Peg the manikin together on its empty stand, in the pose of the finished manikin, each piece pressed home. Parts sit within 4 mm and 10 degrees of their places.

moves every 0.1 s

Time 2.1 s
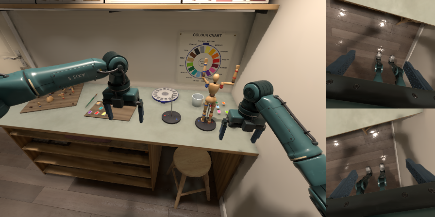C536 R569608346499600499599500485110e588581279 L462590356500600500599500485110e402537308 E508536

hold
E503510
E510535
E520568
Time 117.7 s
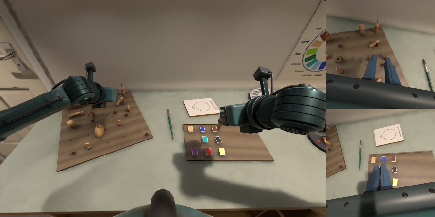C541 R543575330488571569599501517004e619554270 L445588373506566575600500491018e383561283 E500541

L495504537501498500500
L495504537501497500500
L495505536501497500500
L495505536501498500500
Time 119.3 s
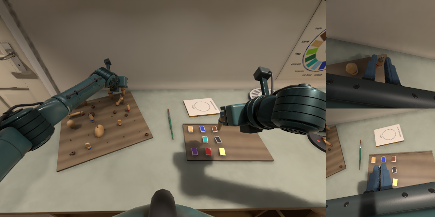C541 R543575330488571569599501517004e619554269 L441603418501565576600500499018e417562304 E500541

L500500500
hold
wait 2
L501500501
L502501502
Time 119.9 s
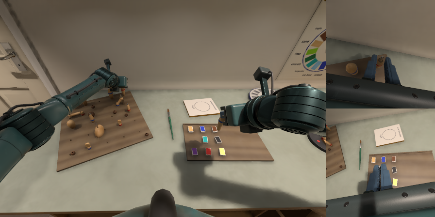C541 R543575330488571569599501517004e619554270 L442603418501565576600500499018e418562304 E500541

L502501503
L501502503
hold
hold
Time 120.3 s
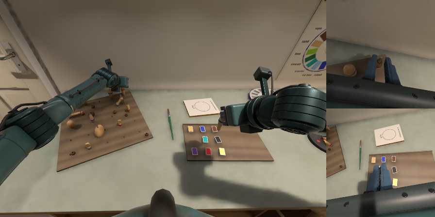C541 R543575330488571569599501517004e619554269 L442604419501565576600500499018e420562305 E500541

hold
L500500500500500500482
L500500500
hold
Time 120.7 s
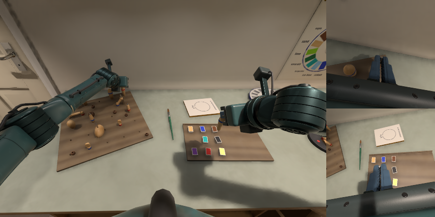C541 R543575330488571569599501517004e619554269 L442604419501564576600500499006e420562305 E500541

hold
hold
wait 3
L501492500
L501484500
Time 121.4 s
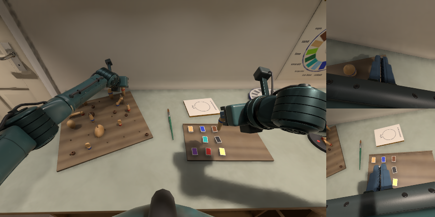C541 R543575330488571569599501517004e619554269 L442603419501565576600500499005e419561305 E500541

L501479500
L500480498
L500479498
L499478497
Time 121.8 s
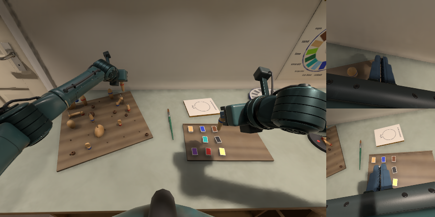C541 R543575330488571569599501517004e619554269 L443594419501564576600500499005e417559305 E500541

L500478497
L500478497
L500478496
L500478493e489490498
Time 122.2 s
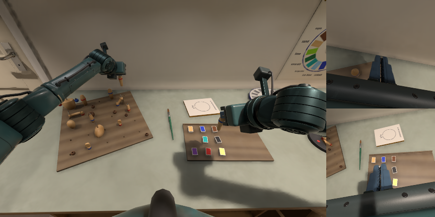C541 R543575330488571569599501517004e619554269 L442585417501564576600500499005e414556305 E500541

L501481486
L501484479500501500500
L502491473500502500500
L502495470500502500500
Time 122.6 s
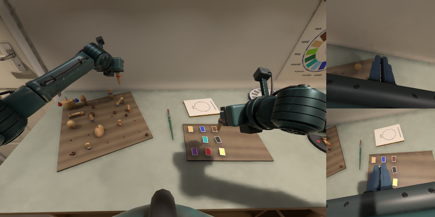C541 R543576330488571569599501517004e619554269 L443578409502564577600500497005e405555301 E500541

L502498468499502500500
L503499468499502500500
L503500467500502500500
L503500466500502500500e478501484
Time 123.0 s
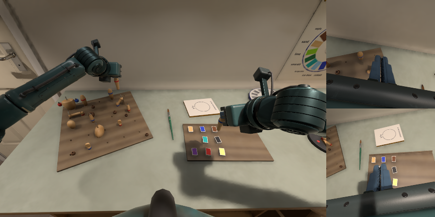C541 R543576330488571569599501517004e619554269 L444577396504564577600500495005e395557295 E500541

L503499465500502500500
L503499465499502500500
L504500465499502500500
L505500466500502500500
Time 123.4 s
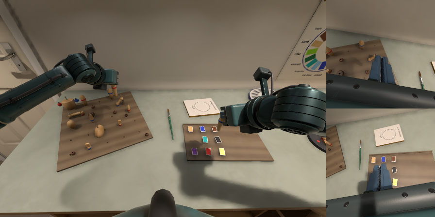C541 R543575330488571569599501517004e619554269 L445576381506564576600500492005e387557288 E500541

L505500468500502500500
L504499468499502500500
L504499468499502500500
L504499468500502500500
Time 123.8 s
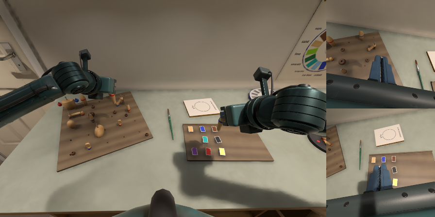C541 R543575330488571569599501517004e619554269 L447576367508565576599501489005e381558283 E500541

L503499470500502500500e488496487
L503499470500502500500e489494488
L503498472
L503499472499502500500
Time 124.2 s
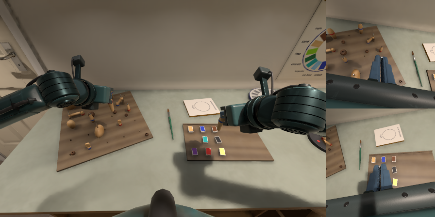C541 R543575330488571569599501517004e619554269 L448575354510564576599501487005e377556277 E500541

L502499474
L502499476500501500500
L503498477500501500500
L504498478500502500500
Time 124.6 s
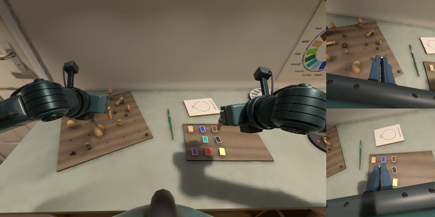C541 R543575330488571569599501517004e619554269 L449575345511564576599501485005e374555273 E500541

L504499480
L503500481
L502500481500501500500
L502500482
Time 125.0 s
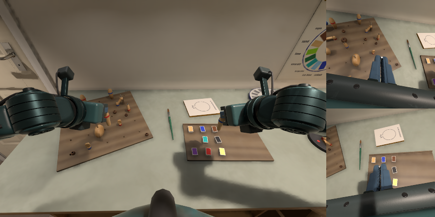C541 R543575330488571569599501517004e619554269 L450574335513564575599500483005e372555271 E500541

L501500489
hold
L500501500
hold
hold
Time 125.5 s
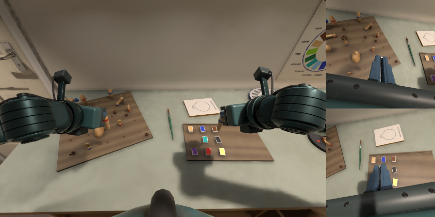C541 R543575330488571569599501517004e619554269 L451574332513564575598501482005e372555270 E500541

B500499500
B500496500
B499493500
B499491499
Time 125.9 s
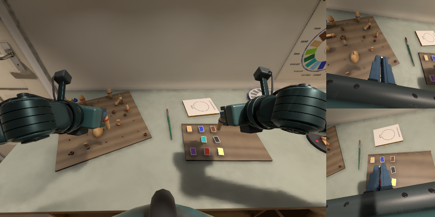C541 R543575330488572569599501517004e619554270 L451574332513564575598500482005e371555270 E500541

B498489499
B498486499
B498483500
B498480499
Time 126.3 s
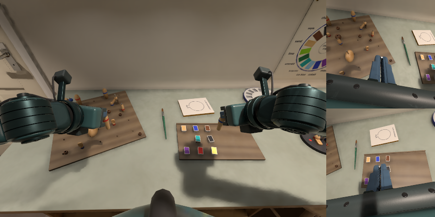C541 R543575330488571569599501517004e618554270 L451574332513564575598500482005e371555270 E500541

B498478499
B497476499
B497474499
B496472498
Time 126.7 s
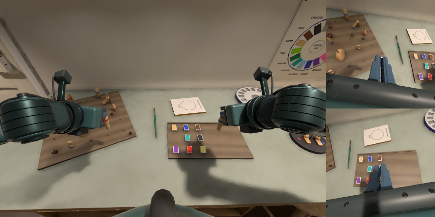C541 R543575330488571569599501517004e618554270 L451574332513564575598500482005e370555270 E500541

B496470498
B496468499
B497466499
B496465498
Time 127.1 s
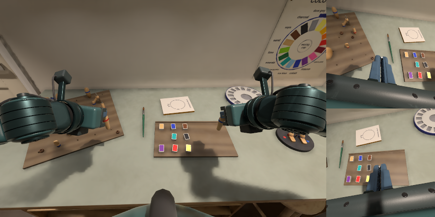C541 R543575330488571569599501517004e617554270 L451574332513564575598500482005e370555270 E500541

B496464498
B495463498
B495461498
B495460498
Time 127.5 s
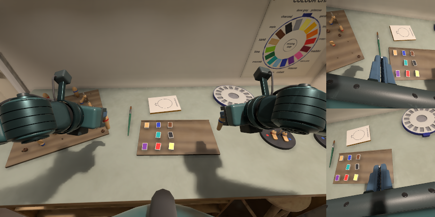C541 R543575330488571569599501517004e619554269 L451574332513564575598500482005e372555270 E500541

B496459498
B496459498
B495459498
B495459498
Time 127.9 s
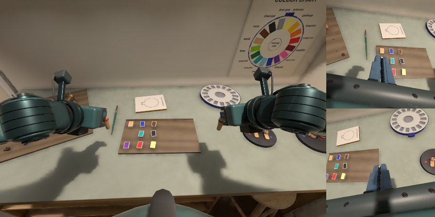C541 R543575330488571569599501517004e617554270 L451574332513564575598501482005e370555270 E500541

B495459498
B495459498
B495459498
B495459498
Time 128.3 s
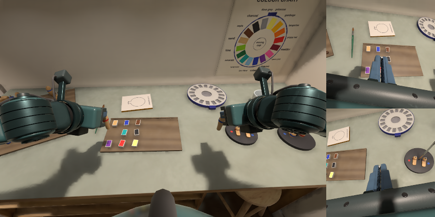C541 R543575330488571569599501517004e617554270 L451574332513564575598501482005e370555270 E500541

B495460498
B495461498
B496463498
B496464498
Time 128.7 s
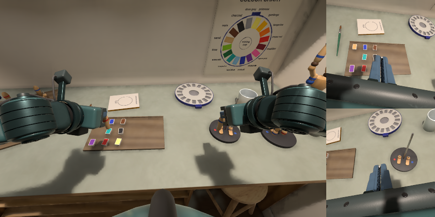C541 R543575330488571569599501517004e619554270 L451574332513564575598501482005e372555270 E500541

B496465498
B496466499
B496468499
B496470499
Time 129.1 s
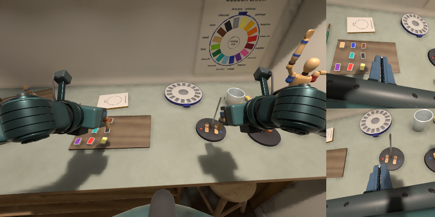C541 R543575330488571569599501517004e617554270 L451574332513564575598501482005e370555270 E500541

B497472498
B497474498
B497476499
B497478499
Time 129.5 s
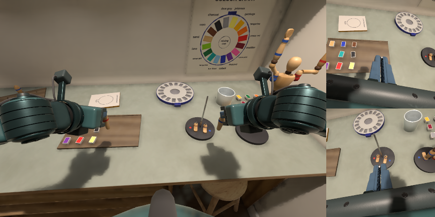C541 R543575330488571569599501517004e619554269 L451574332513564575598501482005e372555270 E500541

B498481499
B498483499
B499486500
B499488500
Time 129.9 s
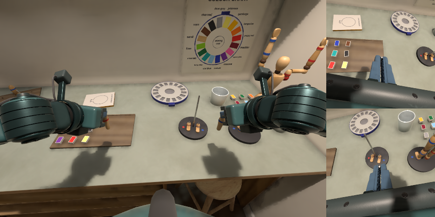C541 R543575330488571569599501517004e619554269 L451574332513564575598501482005e372555270 E500541

B499491499
B499493499
hold
hold
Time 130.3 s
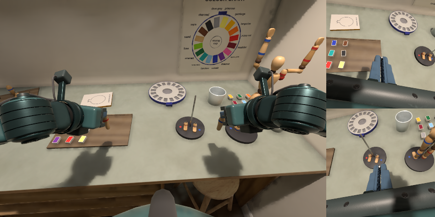C541 R543575330488571569599501517004e619554269 L451574332513564575598501483005e372555270 E500541

hold
hold
hold
R499502504500497500500
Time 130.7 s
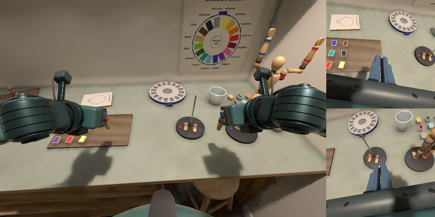C541 R543575330488571569599501517004e619554270 L451574332513564575598501482005e372555270 E500541

R498504508500495500500
R498506510500493500500
R498506510500492500500
R498508510500492500500
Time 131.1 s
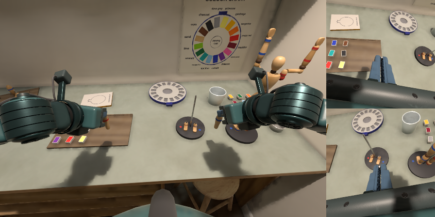C541 R542578335481572567596501527004e620554268 L451574332513564575598501482005e372555270 E500541

R497509511500491500500
R497509512500490500500
R497507513500490500500
R496508514500489500500
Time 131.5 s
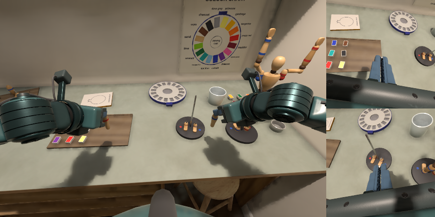C541 R541581339473572564592501539004e620555267 L451574332513564575598501482005e372555270 E500541

R495509515500488500500
R495510515500488500500
R496509515500489500500
R496509514500489500500
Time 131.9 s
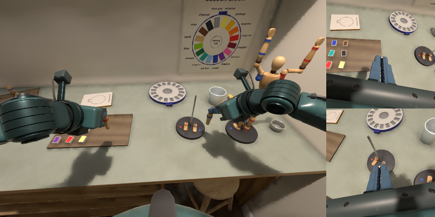C541 R539585346462572558584501554004e620556268 L451574332513564575598501482005e372555270 E500541

R497509514500489500500
R496510515500490500500
R494512516500492500500
R491512516500495500500
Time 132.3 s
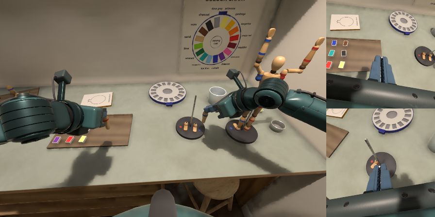C541 R537590353454572552575501566004e617558271 L451574332513564575598501482005e372555270 E500541

R489511515
R488511513
R488511511501500500500
R492507507
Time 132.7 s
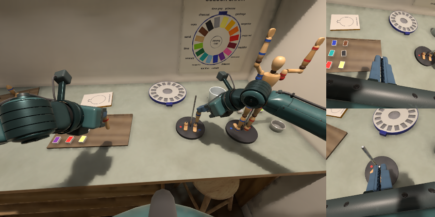C541 R532595358453572551574500567004e612562277 L451574332513564575598501482005e372555270 E500541

hold
hold
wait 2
R500501499
R500502498
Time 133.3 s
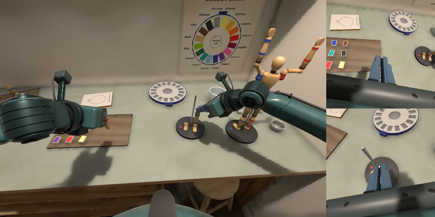C541 R531595358453572552574500567004e612562277 L451574332513564575598500482005e372555270 E500541

R500503498
R500502499
hold
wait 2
R500501500
